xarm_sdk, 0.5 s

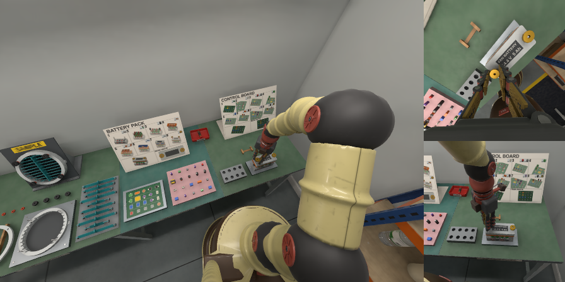R 449 -102 130, 0 0 -100, -51 -86 0, 23. Base. Camera 47 187 935, 56 -3 -83, -5 -100 0
arm.set_servo_cartesian([448.7, -101.6, 130.2, -180.0, -0.2, -30.6])
arm.set_gripper_position(148)
base.move(0.0, 0.0, 0.0)

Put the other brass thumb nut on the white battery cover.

arm.set_servo_cartesian([447.6, -101.0, 125.2, -180.0, -0.2, -30.6])
arm.set_gripper_position(95)
base.move(0.1, 0.1, 0.0)
